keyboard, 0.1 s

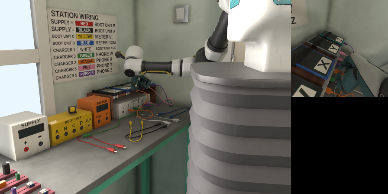R -46 248 1172, -23 96 17, 56 -2 83, 2, tips 18 34 106, 18 57 108, 7 45 64, -10 43 57, -22 42 51. Base. Camera 361, 0 23 97, 100 0 0

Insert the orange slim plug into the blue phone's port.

> a2 w1 x2
